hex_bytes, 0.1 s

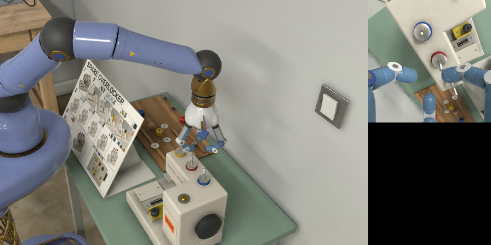R 72 755 880, 1 100 0, -87 1 49, 37, tips 0 -27 133, 23 13 133, -23 13 133. Base. Camera 1037, 2 61 79, 100 -4 0

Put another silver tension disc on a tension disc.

7258CD8388117F98A1BDC800800800800800800800800800800800800
